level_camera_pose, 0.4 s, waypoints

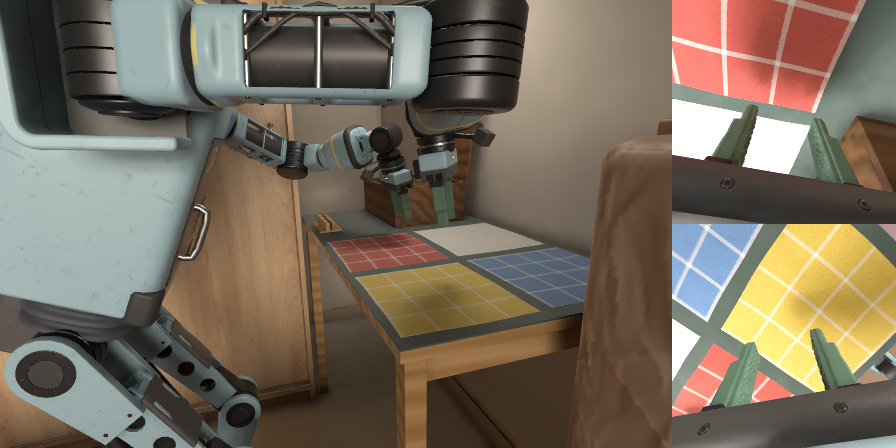R 199 159 650, 12 99 -6, -46 0 -89, 50. L 173 218 958, 21 98 5, -23 0 97, 50. Base. Camera 1073, -1 24 97, 100 6 0
R550540413512599494454500411050 L543555489521598505477500597050 B500500500

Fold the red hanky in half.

R554554438514599500498500400050 L545559492516599504477500597050
